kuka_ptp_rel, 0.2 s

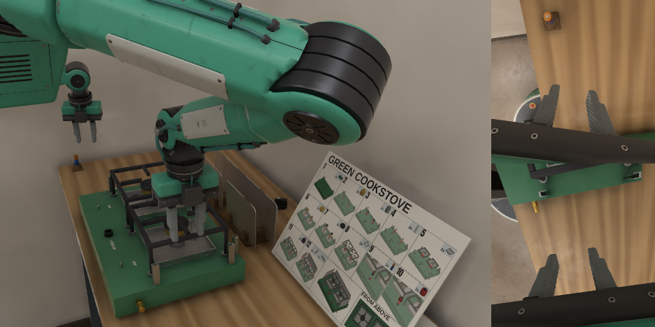R joints 75 51 -124 135 -133 67 -171, 301 -213 232, 0 0 -100, 100 -4 0, 40. L joints -42 44 16 116 37 -77 79, 263 526 155, 4 12 -99, 94 -34 -1, 36. Torso joints 936. Base. Camera 32 -901 717, 45 79 -42, 87 -48 3

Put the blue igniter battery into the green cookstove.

L: PTP_REL {A1 -0.55, A2 -0.94, A3 2.84, A4 -4.52, A5 0.37, A6 2.26, A7 1.20}
